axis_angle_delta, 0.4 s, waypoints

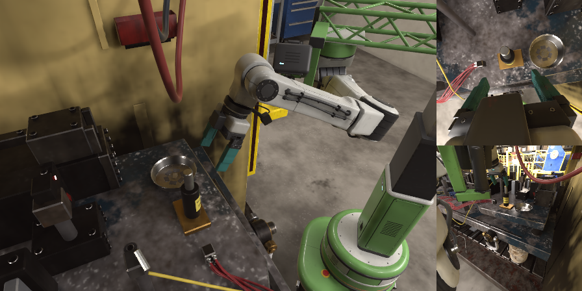R 559 533 366, 32 33 -89, 71 -71 -1, 94. Camera 348 1029 859, 28 -70 -65, -93 -36 -1

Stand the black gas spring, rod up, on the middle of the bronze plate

position: -1.3 -1.3 0.5; rotation: -0.95 -0.30 -0.12 0.5
